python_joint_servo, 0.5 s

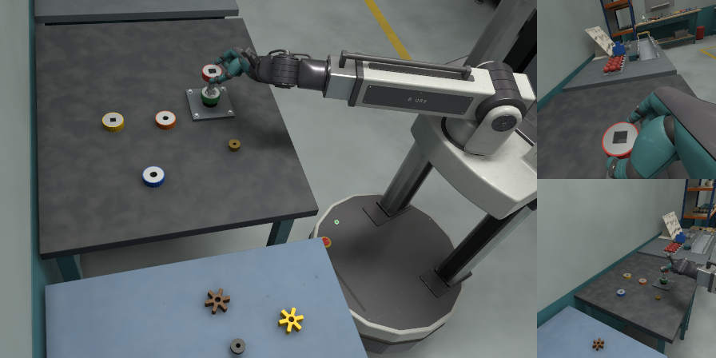R joints 36 87 44 -48 -46 124, 557 -487 124, 67 -39 -63, -51 -86 -1, 25, tips 15 14 122, 15 77 123, 7 33 70, -7 29 64, -17 31 57. Torso joints 615. Base. Camera 1112 387 1015, -43 -44 -78, -83 54 15
arm.servo_j([0.630, 1.523, 0.044, -0.843, -0.801, 2.166])
arm.gripper.move(0.025)
arm.move_thumb(0.015, 0.014, 0.122)
arm.move_index(0.015, 0.077, 0.123)
arm.move_middle(0.007, 0.033, 0.070)
arm.move_ring(-0.007, 0.029, 0.064)
arm.move_little(-0.017, 0.031, 0.057)
torso.move(0.615)
base.move(0.000, 0.000, 0.000)

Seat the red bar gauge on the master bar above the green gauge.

arm.servo_j([0.636, 1.444, 0.042, -0.920, -0.712, 2.251])
arm.gripper.move(0.010)
arm.move_thumb(0.018, 0.038, 0.117)
arm.move_index(0.018, 0.053, 0.119)
arm.move_ring(-0.008, 0.028, 0.063)
arm.move_little(-0.016, 0.031, 0.057)
